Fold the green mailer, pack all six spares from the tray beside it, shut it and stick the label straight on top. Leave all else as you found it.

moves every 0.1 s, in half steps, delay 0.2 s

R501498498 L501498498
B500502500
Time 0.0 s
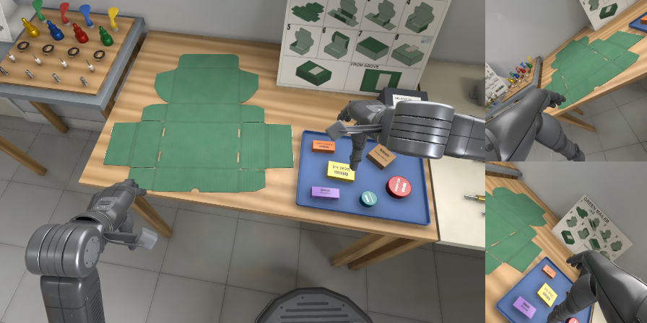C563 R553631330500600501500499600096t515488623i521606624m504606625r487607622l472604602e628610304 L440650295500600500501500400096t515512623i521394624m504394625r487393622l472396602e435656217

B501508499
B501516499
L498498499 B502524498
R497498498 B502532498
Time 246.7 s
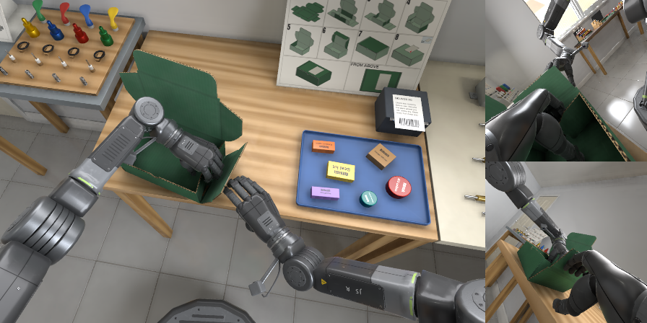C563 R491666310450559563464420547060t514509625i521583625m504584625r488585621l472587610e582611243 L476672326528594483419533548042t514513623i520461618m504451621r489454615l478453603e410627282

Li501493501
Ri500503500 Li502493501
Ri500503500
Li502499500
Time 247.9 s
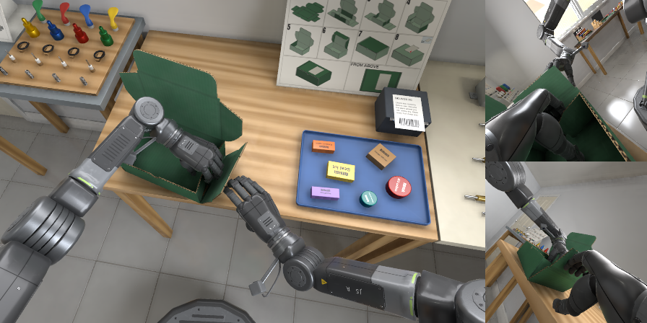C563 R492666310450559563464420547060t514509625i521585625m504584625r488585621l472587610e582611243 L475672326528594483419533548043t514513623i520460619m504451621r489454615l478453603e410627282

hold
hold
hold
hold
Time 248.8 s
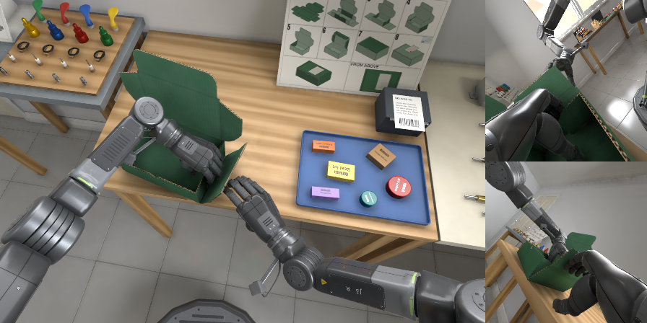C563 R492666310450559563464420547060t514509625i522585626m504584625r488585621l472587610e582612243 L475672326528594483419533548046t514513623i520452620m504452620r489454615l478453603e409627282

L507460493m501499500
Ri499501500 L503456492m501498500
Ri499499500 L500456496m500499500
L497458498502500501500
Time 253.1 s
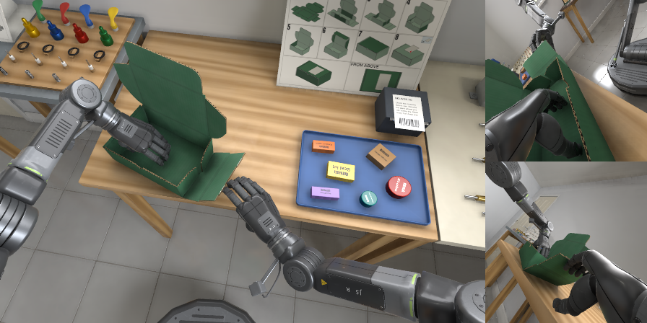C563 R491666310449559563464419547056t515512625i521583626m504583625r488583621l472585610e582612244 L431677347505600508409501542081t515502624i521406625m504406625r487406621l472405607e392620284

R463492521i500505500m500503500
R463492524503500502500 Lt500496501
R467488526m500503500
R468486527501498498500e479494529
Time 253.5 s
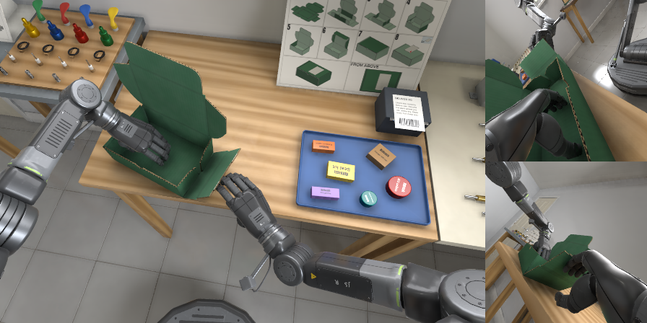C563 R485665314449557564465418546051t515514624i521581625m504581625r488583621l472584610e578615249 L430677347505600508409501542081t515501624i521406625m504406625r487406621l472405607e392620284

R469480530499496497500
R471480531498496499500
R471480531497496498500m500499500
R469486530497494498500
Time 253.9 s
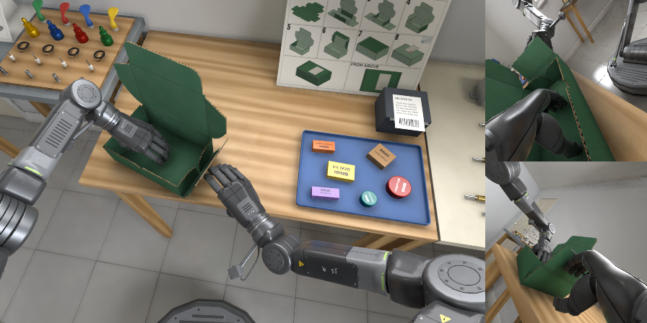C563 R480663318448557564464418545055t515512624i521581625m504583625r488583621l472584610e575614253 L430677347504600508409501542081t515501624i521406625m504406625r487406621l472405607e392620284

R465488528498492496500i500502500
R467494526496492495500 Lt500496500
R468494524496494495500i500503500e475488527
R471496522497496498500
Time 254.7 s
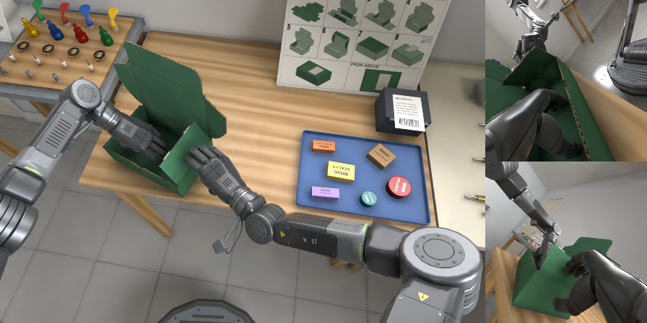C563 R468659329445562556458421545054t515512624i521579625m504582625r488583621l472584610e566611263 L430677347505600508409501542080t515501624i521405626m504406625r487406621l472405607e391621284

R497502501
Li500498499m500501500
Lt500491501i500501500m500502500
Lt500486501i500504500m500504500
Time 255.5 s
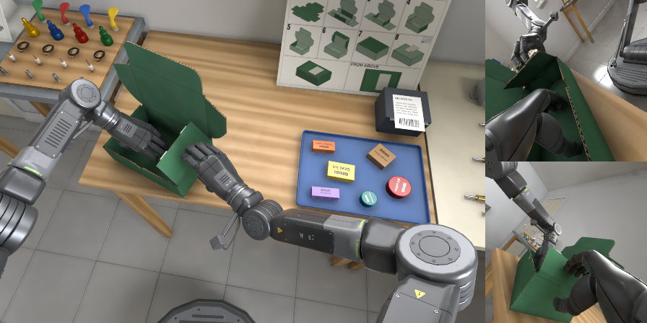C563 R467659330445562556458421545056t515512624i521583626m504582625r488583621l472584610e566613262 L430677347504600508409501542077t515500625i521405626m504409625r487406621l472405607e392620284

Re511552469 Lt500496500
Ri500499500e506554468 Lt500497500
Ri500498500e503552469 Lt500498500i500501500m500499500
Ri500497501e501548469 Lt500498501
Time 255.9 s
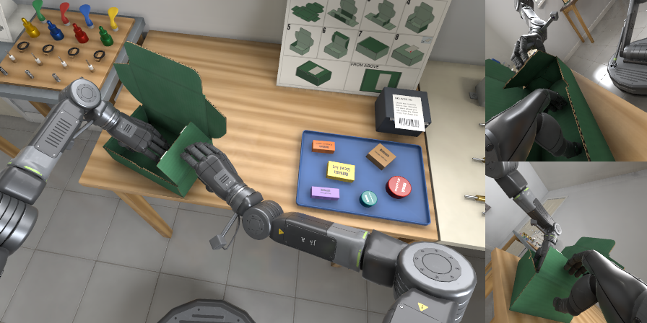C563 R467659330445562556458421545057t515512624i521585625m504582625r488583621l472584610e568623256 L430677347505600508409501542078t515500624i521406625m504408625r487406621l472405607e392620284

Re497548472
R497500501499498497500t500505500i500494500m500495500r500495500l500496500e496534481 Lt500498501m500499500
R495498504498494496500i500488500l500491500 Lt500498500i500499500
R490494508494492494500m500495500r500495500
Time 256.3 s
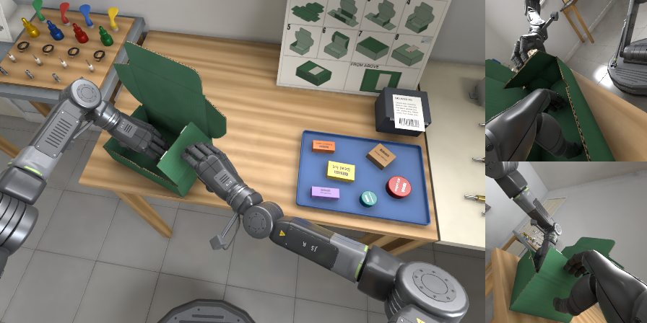C563 R467659329445562556458421545056t515512624i521584626m504582625r488583621l472584610e568632250 L431677347505600508409501542079t515501624i521407625m504407625r487406621l472405607e392620284

R487494509491490492500t500504500i500495500m500495500r500495500l500497499 Lt500499500
R485496509490488489500t500504500i500495500m500495500r500495500l500499500
R487498509491484487500t500504500m500497500
R490498505490484486500i501498500
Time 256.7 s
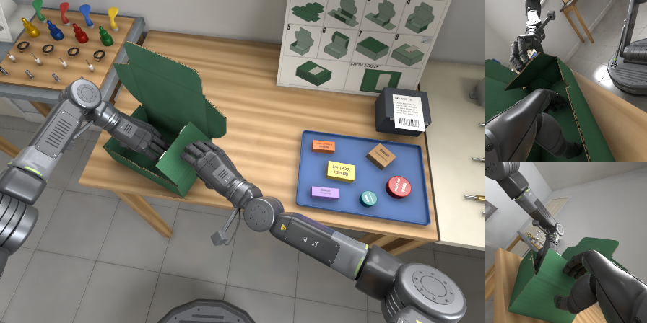C563 R466658331445566551452425546042t515518625i520575625m504574625r488575622l472576609e568627254 L430677347505600508409501542079t515501624i521407625m504406625r487406621l472405607e392620284

R491502503488486485500t500511498i501494499m500497500
R493504503488486485500t500501500i501500500m500500501
R495510504489486484500
R495510504489488484500m500501500
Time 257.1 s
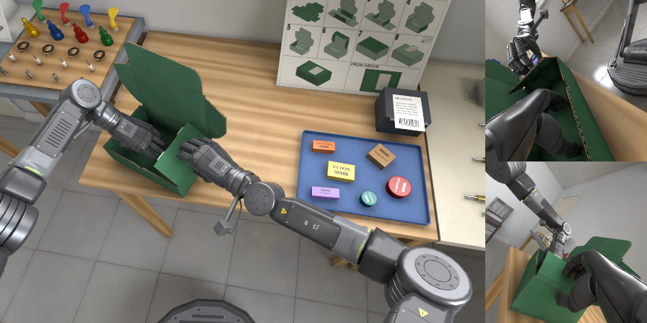C563 R464658331446574540442433545031t515525624i521571625m504571625r488573622l472575610e566619259 L431677347505600508409501542080t515501624i521407625m504406625r487406621l472405607e392620284

R494510506489488484500
R494510506489490484500
R495510504490492482500m501500500
R493508503489496481500
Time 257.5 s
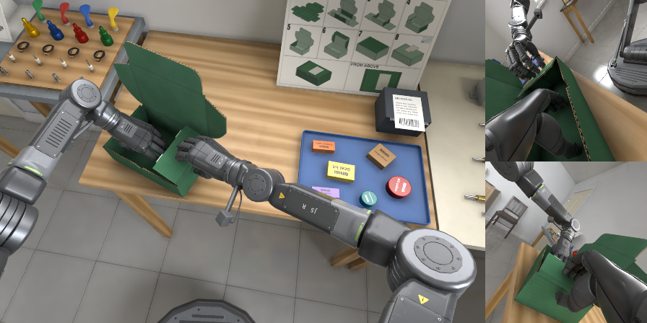C563 R464661332451582530431442544036t515521624i521572625m504573625r488573622l472575610e564612264 L430677347505600508409501542079t515501624i521407625m504406625r487406621l472405607e392620284

R494506501489498481500
R494506501489500481500
R494510501490500479500m500499500
R493512503488500478500
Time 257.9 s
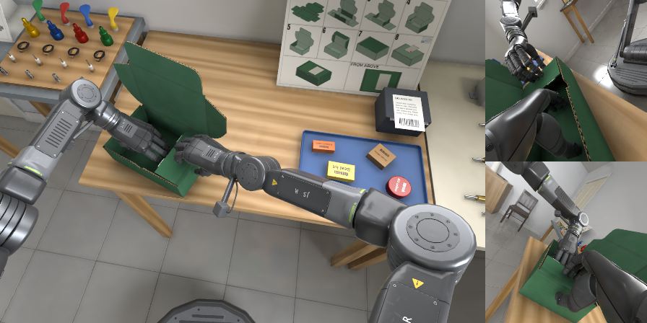C563 R464663332461589523424454546036t515521624i521572625m504573625r488573622l472575610e558598270 L430677347505600508409501542079t515501624i521406625m504406625r487406621l472405607e392620284

R493514503488500478500m500499501
R493516503487500480500
R494518501489500481500
R496520500489500481500
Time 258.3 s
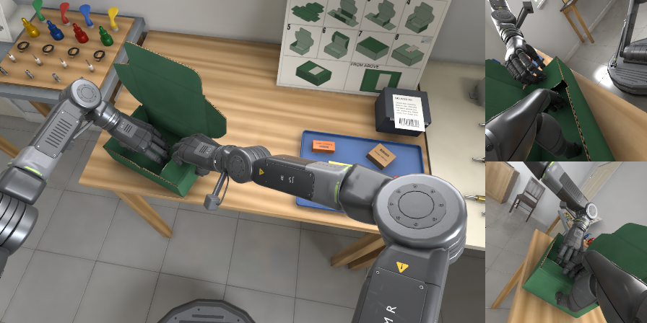C563 R463665333473595516419469549036t515521624i521573625m504573625r488573622l472575610e549586275 L430677347505600508409501542079t515501624i521406625m504406625r487406621l472405607e392620284

R496522500490500479500i499499500m500498500
R494522501489500481500
R496522500490500482500m500498500
R498518499493500486500m500498500
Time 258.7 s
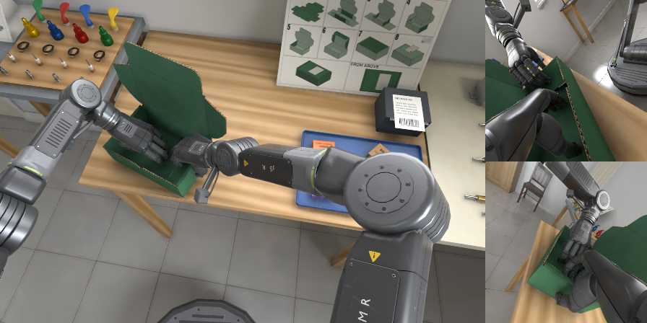C563 R463669333485599509416483551037t515521625i521573625m504573626r488573622l472575610e539579278 L430677347505600508409501542079t515501624i521406625m504406625r487406621l472405607e392620284

R498514499495500490500
R500510500
R500506500498500496500i501499500
hold
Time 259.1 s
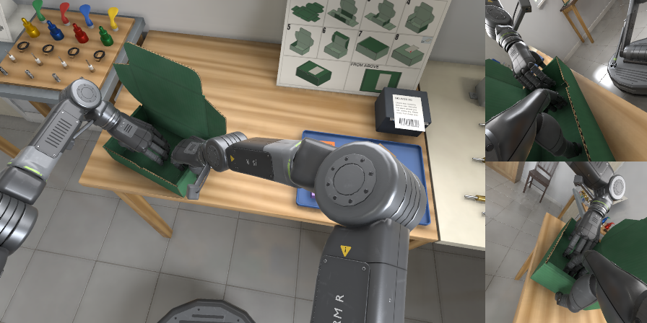C563 R463672333494600504415493552036t515521625i520572625m504572626r488573622l472575610e533578280 L430677347505600508409501542079t515500624i521406625m504406625r487406621l472405607e392620284

Rm499499499
hold
Rt500503500m500499500r500497500l500498500
R501504498t500505500m501500500r500495500l500496500
R501510498t500505500r500495500
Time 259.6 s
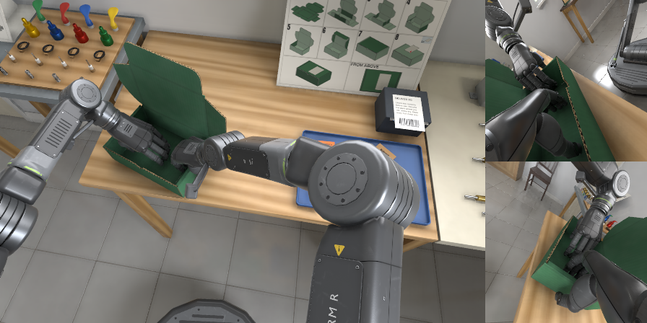C563 R463673333495600503415494552036t515521625i521572625m503572625r488573622l472575610e532578280 L430677347505600508409501542079t515501624i521406625m504406625r487406621l472405607e392620284

R504512498498500499500t500505500r499500500l500496500
R505512496t500504500r500501500l500495500
R505510496498500496500t500505500l501494500
R508508495t500505499i500496500m500498500r500499500l501499500
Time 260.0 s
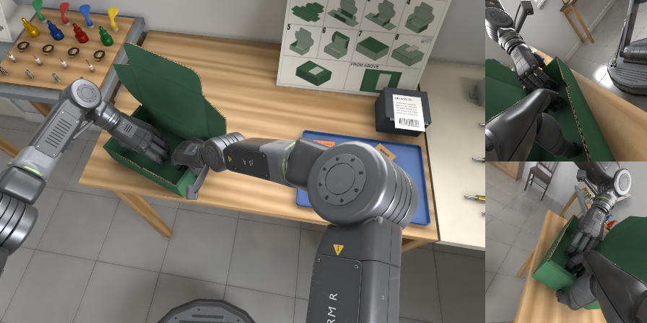C563 R463674333495600503415494552030t515526625i521572625m504572625r488569622l472571610e532579280 L430677347505600508409501542079t515501624i521406625m504406625r487406621l472405607e392620284

R508504495t501518494i499489498m500495499r500497499
R512504493498500499500t503530487i499482495m500491497r500495499
R510502495t504531485i499480494m500490497r500495499l500500499
R508502495i499479493m500489497r501494499l500497499
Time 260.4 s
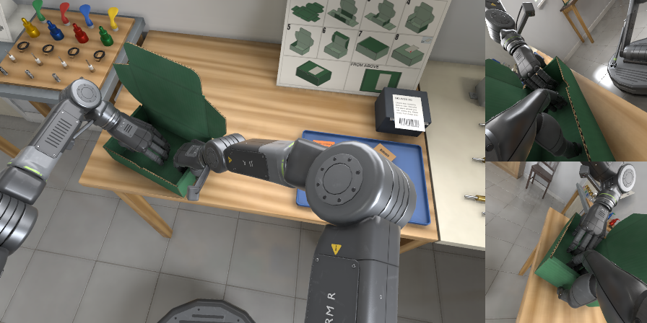C563 R464676332497600502415496552021t515534623i521570626m504571625r487570621l473568610e532579280 L430677347505600508409501542079t515500624i521406625m504406625r487406621l472405607e392620284

R504500498t503526487m500490497r501495499l500498500
Rt503524489i500483495m500492498r500495499l500499500
Ri500485495r500498500l500499500
Ri500484494r500498500l500498500
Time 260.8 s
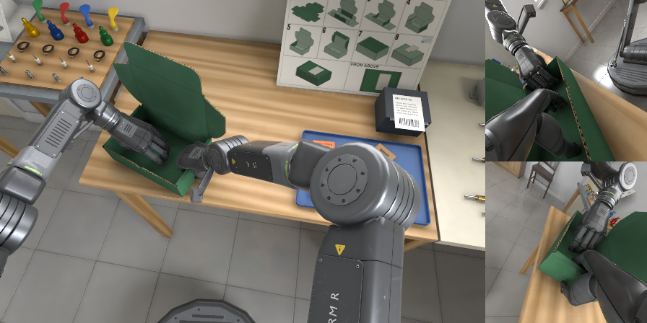C563 R466677331497600501414497552004t516544620i520562623m504563623r488564620l473566609e533579280 L430677347505600508409501542080t515501624i521406625m504406625r487406621l472405607e392620284

Rt503523489i499483494m500493498r500498500
Rr500497499
hold
Rt503525487i499482493m500492497r500497499l500498500
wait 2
L496494495t500487501i500504501m500506500r500507500l501506502
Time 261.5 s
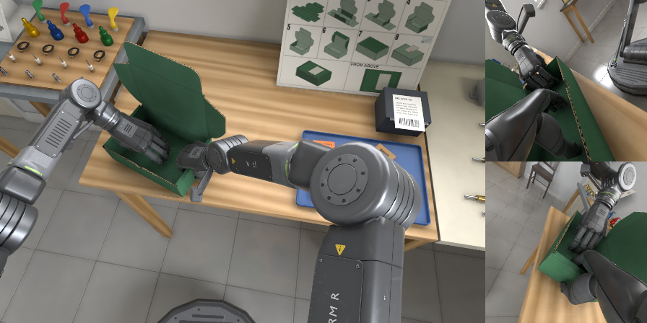C563 R465676331497600501414497552004t516543622i521561624m504562624r488563621l473563609e533579280 L430677347505600508409501542080t515501624i521406625m504406625r487406621l472405607e392620284

L496476495t501473500i500511501m500509500
L497450498t502461495i500519500m500512499e476484501
L500430496499498497500t503464491i500520498m500512498r500505500l500504501
Rt503525487m501491496r500497499l500498500 L504424491497492493500t503471489i500521496m500517498r500509500l500509500
L508426484493484486500t498515504i500499500m500501501r500504500l500505500
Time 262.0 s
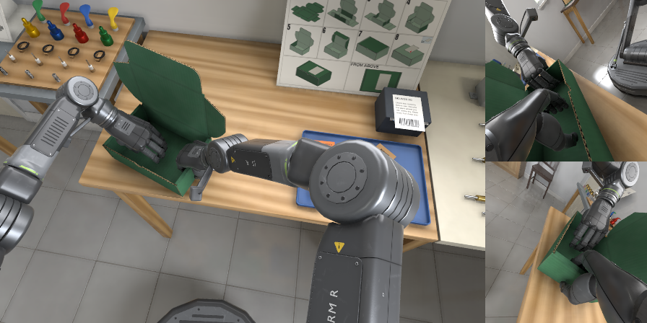C563 R465676332497600501414497552003t516543622i521561624m504562624r488563621l473563609e533579280 L430671348505600507409502542035t516469622i521421626m504417624r487412621l473410609e387618284

Rt502524488 L511434476490476482500i500496501m500502502r500507500l499507500
L512444470490474479500m500501502r500509500l499507500
Rl500498499 L513460468491472477500r500508500
L513474468492472476500m500502500
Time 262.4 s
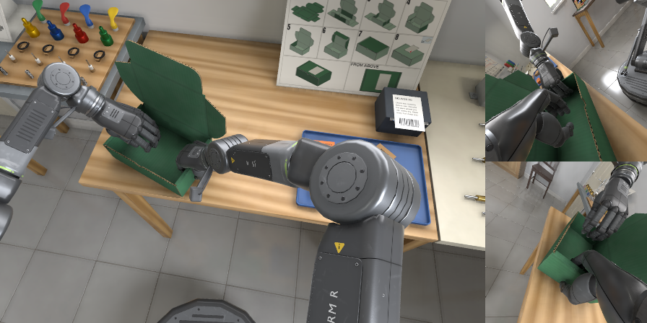C563 R465676331497600501414497552003t516543622i521561624m505562624r487562620l472562609e533579280 L432657344513599504405511530033t515474624i521427625m504425625r488421621l472420609e378620281

L514486471496472476500
L513490473499474476500
L512494474502474475500e455540452
L512496474502474475500
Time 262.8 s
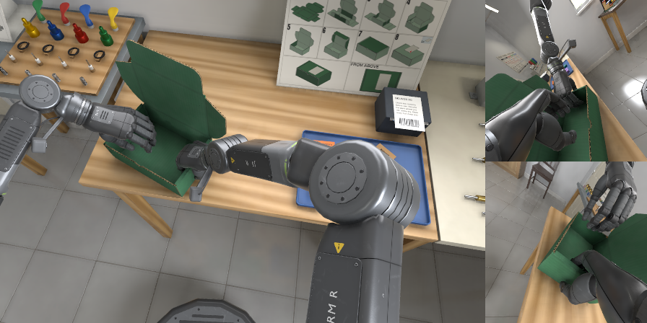C563 R465676331497600501414497552003t516543622i521561624m505561624r487562620l472561609e533579280 L435652339528596504405528511035t514478624i521427625m504428625r488427621l472425609e368629273

L513496473502472475500
L513496473500472474500
L514496471500472474500
Rt501523489r501497499l501499500 L516496472502472475500
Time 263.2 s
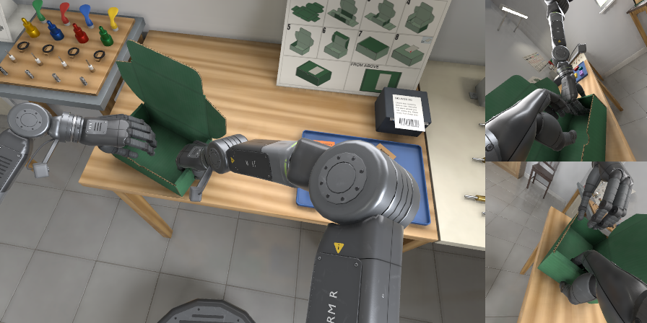C563 R465676331497600501414497552003t516543622i521561624m505561624r487562620l472561609e533579280 L437652335541591510409541497036t514478625i521427625m504428625r488427621l472425609e361634265

L518496471501472477500
Ri499483494m500491496 L520498473501472477500
L521500471501474477500
L524502470504472476500
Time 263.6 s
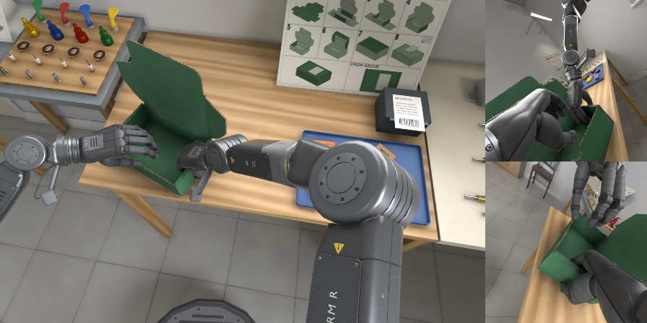C563 R465676331497600501414497552003t516543622i521561624m505561624r488562620l473561609e533579280 L440651329554582520421557478036t514478625i521427625m504428625r488427621l472425609e355643252

L531506467506470480500
L539510466508468484500
Rm500490495 L546514465509468487500
L548518467509470487500
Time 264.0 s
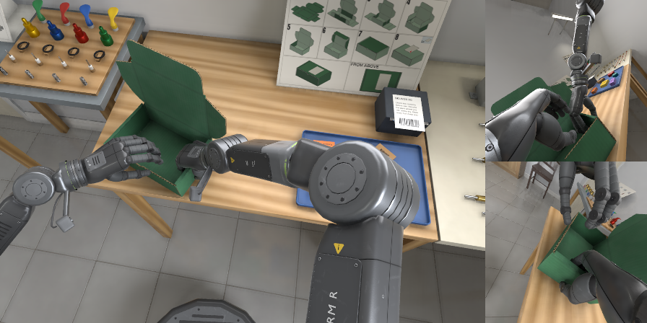C563 R465676331497600501414497552003t516542622i522561625m504561624r488562620l473561609e533579280 L445651324560573533436569465036t514478625i521427625m504428625r488427621l472425609e353649242

L538524477508476488500
L524532489507482493500
L511534498504490498500
L506534499
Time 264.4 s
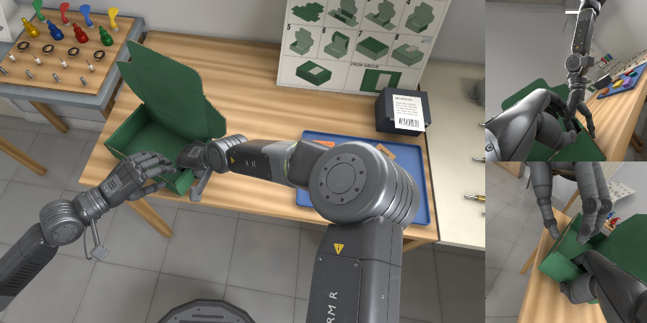C563 R465676331497600501414497552003t516542622i522561625m504561624r488561620l473561609e533579280 L453655319559565548450576458036t514478625i521427625m504428625r488427621l472425609e361660231

L503520499
hold
hold
hold
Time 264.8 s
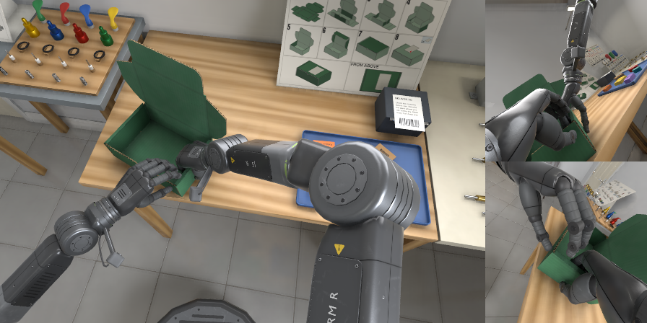C563 R465676331497600501414497552003t516542622i522561625m504561624r488561620l473561609e533579280 L454661319557565550451576457036t514478625i521427625m504428625r488427621l472425609e362661230

Rt501522489
hold
hold
L502498497
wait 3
Rm501490494r500497499 L498502499
L494506501
L494512501
L498514499
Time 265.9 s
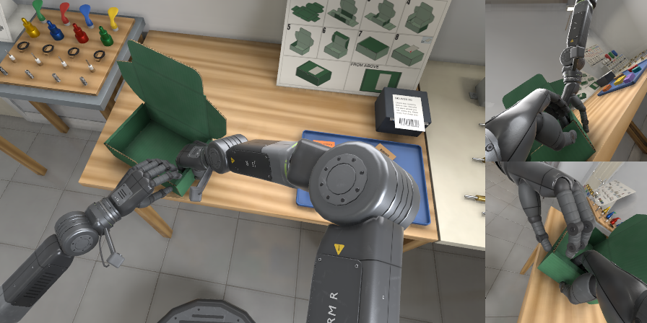C563 R465676331497600501414497552003t516542622i522560625m505561623r488561620l473561609e533579280 L454661319557565550451576458036t514478625i521427625m504428625r488427621l472425609e361661230

L499514497
L499510497
L499510497
L501510498i500501500
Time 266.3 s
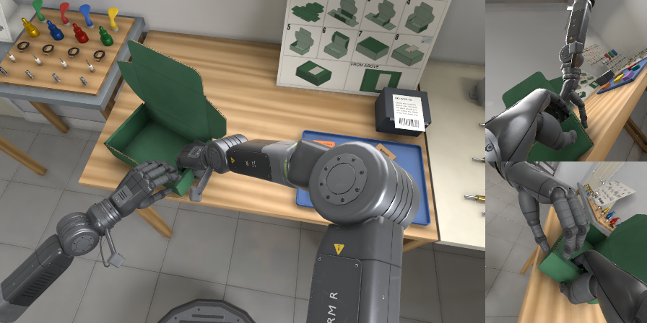C563 R465676331497600501414497552003t516542622i522560625m505561623r488561620l473561609e533579280 L453664320557565550451576458036t514478625i521427625m504428625r488427621l472425609e360660230

L501508498500500500500i500503500
hold
Li500505500
Li500506500
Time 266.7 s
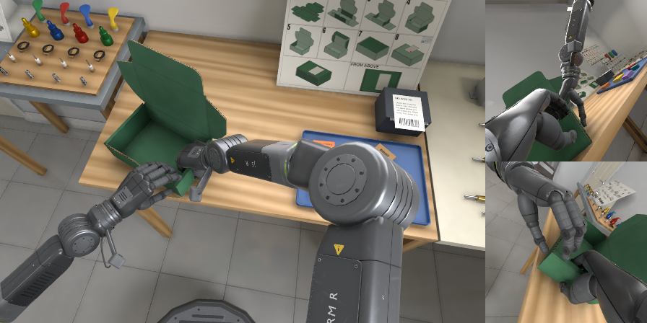C563 R465676331497600501414497552003t516542622i522560625m505561623r488561620l473561609e533579280 L453665319558564551452577458037t514478625i521425625m504428625r488427621l472425609e359659231

hold
Li500507500
Li500507499
Rt500516494i498489496m500491495 Li500508499
Rt500511496i499492497m500493496r500498499
Rt499508497i499494498m500495497r500499499 Li500508499
Rt499506498i500496499m500497499
Rt499504499r500501500l499500500
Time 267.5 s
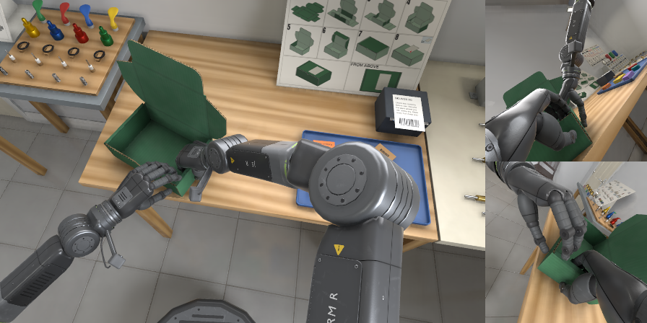C563 R465676331497600501414497552004t516541623i521561625m505561623r488561620l473561609e533579280 L453665319558563551452577458036t514478625i521426626m504428625r488427621l472425609e359659231

Rt500503499i500496499m499498499 Li499509498
Rt500504499r500501501
Rm500498500r500502501
Rt500503499i500496499
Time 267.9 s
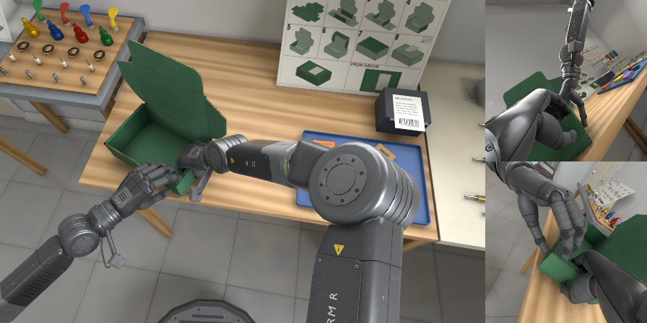C563 R465676331497600501414497552006t516541623i521561625m504562623r488562620l472561609e533579280 L453665320558563551452577458036t514478625i521427625m504428625r488427621l472425609e359659231

Ri500497499 Li500509499
Rm500498499 L501508498
Rt499502499 L501510498
L501514498i500509498
L501514498
L501516498i500510498
